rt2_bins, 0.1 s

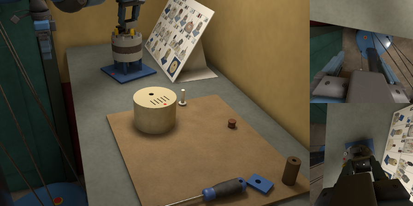R 474 225 1063, -10 27 -96, 94 35 0, 49. L 161 211 977, 0 0 -100, 0 -100 0, 94. Base. Camera 246 -959 1406, 23 83 -51, 96 -28 -1

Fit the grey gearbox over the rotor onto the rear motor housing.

0 128 128 126 128 128 128 143 128 128 128 128 128 128 0 128 128 128
